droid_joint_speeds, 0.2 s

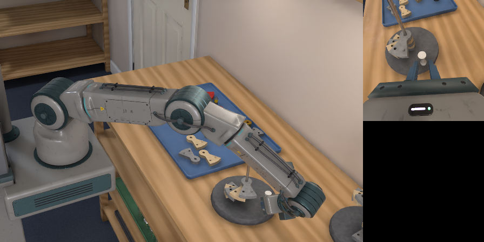R joints 48 73 -3 52 36 88 40, 538 -364 58, 14 69 -71, 98 -20 0, 26. Torso joints 555. Base. Camera -186 -1152 1024, 40 73 -56, 89 -46 3

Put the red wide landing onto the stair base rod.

[0.02, 0.01, 0.00, -0.06, -0.01, 0.05, 0.02, 0.76, 0.000, 0.000, 0.000, 0.00]
